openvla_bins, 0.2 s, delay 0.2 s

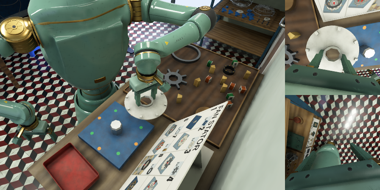R -478 205 911, -1 66 75, -100 -2 0, 110. L 12 16 736, -1 65 76, -86 38 -33, 57. Base. Camera 1491, 1 -66 -75

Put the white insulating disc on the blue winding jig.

128 128 128 128 128 128 255 105 142 116 128 128 128 108 128 128 128
